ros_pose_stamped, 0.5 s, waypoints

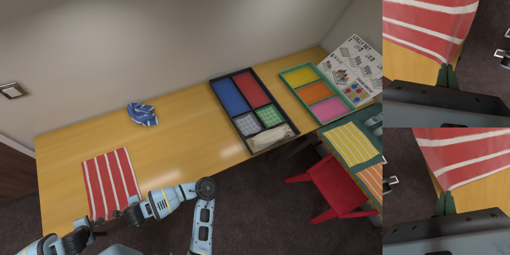R 460 -122 880, 36 0 -93, 93 0 36, 2. L 458 108 880, 36 0 -93, -93 0 -36, 2. Base. Camera 256 -275 1943, 41 -22 -89, -40 -91 4
right_pose: {position: {x: 0.4596, y: -0.1223, z: 0.8795}, orientation: {x: 0.696, y: 0.695, z: 0.128, w: 0.128}}
right_gripper: {position: 0.0019}
left_pose: {position: {x: 0.4584, y: 0.1084, z: 0.8800}, orientation: {x: -0.696, y: 0.694, z: -0.129, w: 0.129}}
left_gripper: {position: 0.0019}
base: {forward: 0.0000, left: 0.0000, turn_left: 0.000}

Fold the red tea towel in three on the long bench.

right_pose: {position: {x: 0.4792, y: -0.1233, z: 0.9058}, orientation: {x: 0.705, y: 0.704, z: 0.057, w: 0.056}}
right_gripper: {position: 0.0000}
left_pose: {position: {x: 0.4786, y: 0.1079, z: 0.9050}, orientation: {x: -0.706, y: 0.704, z: -0.059, w: 0.056}}
left_gripper: {position: 0.0000}
